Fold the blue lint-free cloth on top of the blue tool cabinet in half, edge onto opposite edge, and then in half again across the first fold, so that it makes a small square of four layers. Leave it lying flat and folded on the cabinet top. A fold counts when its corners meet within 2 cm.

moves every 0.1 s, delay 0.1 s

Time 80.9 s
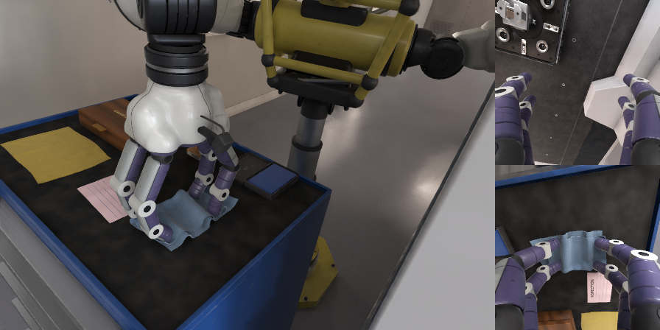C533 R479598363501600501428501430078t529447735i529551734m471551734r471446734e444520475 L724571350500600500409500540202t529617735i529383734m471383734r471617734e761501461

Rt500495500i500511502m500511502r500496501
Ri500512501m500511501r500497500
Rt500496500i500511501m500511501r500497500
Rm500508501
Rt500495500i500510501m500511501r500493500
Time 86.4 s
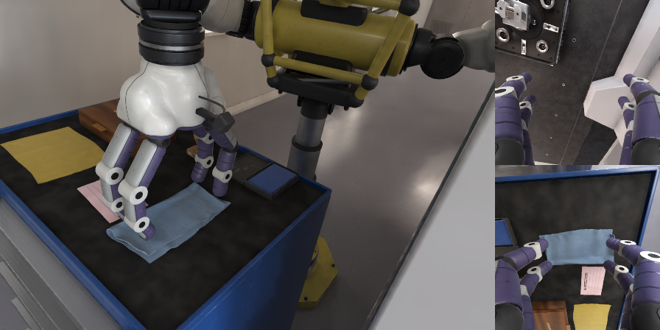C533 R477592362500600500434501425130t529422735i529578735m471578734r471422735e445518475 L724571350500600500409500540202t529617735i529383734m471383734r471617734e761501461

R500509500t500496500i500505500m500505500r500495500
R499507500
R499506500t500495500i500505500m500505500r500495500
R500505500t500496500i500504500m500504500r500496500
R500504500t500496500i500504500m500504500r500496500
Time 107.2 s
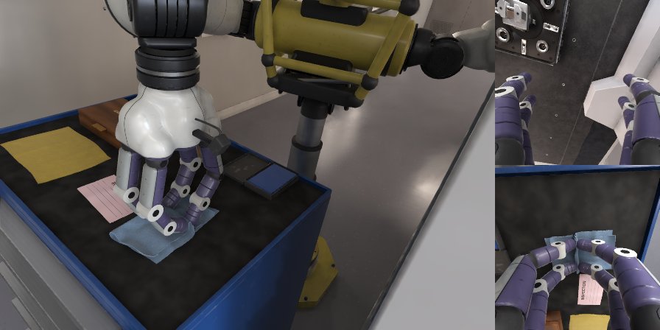C533 R476600361501600499436500423000t529485731i529510728m471512730r471487730e442525474 L724571350500600500409500540202t529617735i529383734m471383734r471617734e761501461

Rt500517493m500476489
Rr500525489
Ri500478491
hold
Rm500475489
Ri500478490r500525488
Rt500518492
R500509500
hold
Rr500526488
Rm500474488
hold
hold
R500509500501500501500
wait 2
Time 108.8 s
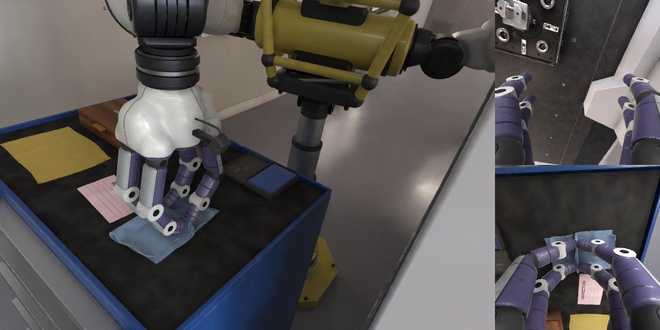C533 R476599360501600499436500424000t529485731i529510729m471512730r471487731e443525474 L724571350500600500409500540202t529617735i529383734m471383734r471617734e761501461

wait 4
R500496500t500517493i500479491m500476489r500525489
R500491500t500509496i500490496m500487494r500513494
R500491500t500491501i500512503m500509501r500491501
R500493500t500483502i500523505m500520503r500480503
Rt500481503i500526506m500523504r500477504
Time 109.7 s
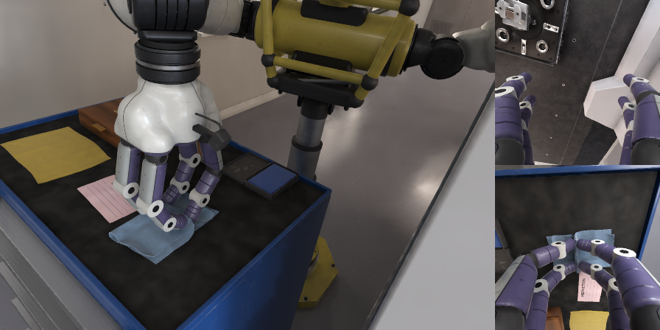C533 R476597361500600500436500424001t529484732i529510729m471513731r471487731e444524474 L724571350500600500409500540202t529617735i529383734m471383734r471617734e761501461

Rt500488502i500517503m500516503r500484503
Rt500497501i500506501m500506501r500494501
hold
Ri500499500m500499500r500501500
hold
Rm500500501
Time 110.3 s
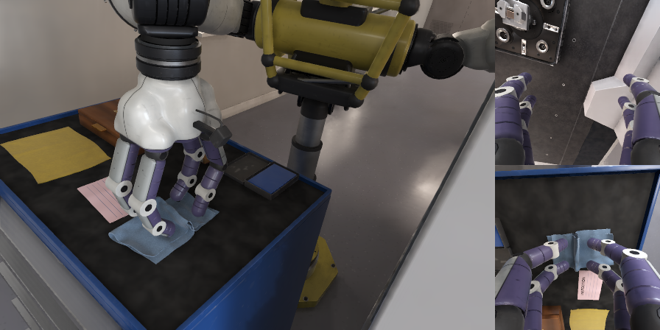C533 R476596360500600500436500423042t529467735i529534734m471533734r471467734e444524474 L724571350500600500409500540202t529617735i529383734m471383734r471617734e761501461

R498500497500498500500t500504499i500496499m500496499r500504499
R496500494500496500500t500501500i500499500m500499500r500501500
R496501494
R497502495500498501500
R498502497t500499500
R499503499r500499500
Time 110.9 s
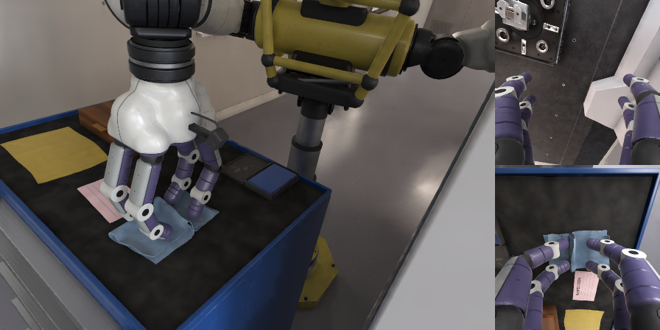C533 R474596358500600500439500421039t529468734i529532734m471532734r471468734e447525472 L724571350500600500409500540202t529617735i529383734m471383734r471617734e761501461

R499504500
R499505500
R500506500
R500506500
R500506500
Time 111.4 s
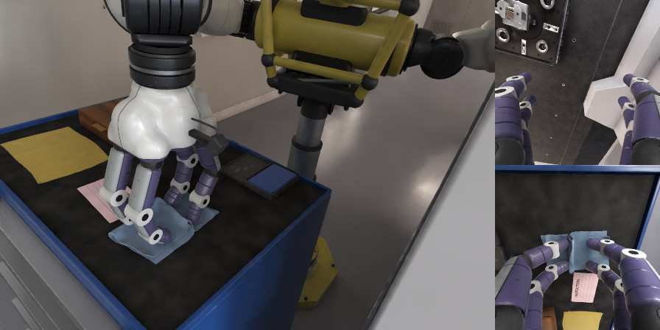C533 R474598358499600500439500421039t529467734i529532734m471532734r471467734e447526472 L724571350500600500409500540202t529617735i529383734m471383734r471617734e761501461

R500507500
Rr500499501
Ri500501501m500501501
Rt500499501
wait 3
Rm500502501
R500507500501500499500i500502501
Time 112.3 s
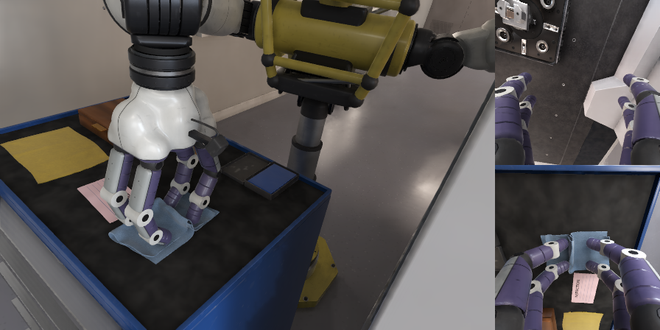C533 R474598358500600500439500421039t529468735i529532734m471532735r471468734e447526472 L724571350500600500409500540202t529617735i529383734m471383734r471617734e761501461

Rt500505500i500496500m500496500r500504500
Ri500495500m500495500
R500507500501500500500t500506500r500505500
R500507500t500504499i500495499m500495499r500505499
Rt500513496i500483494m500482494r500518494
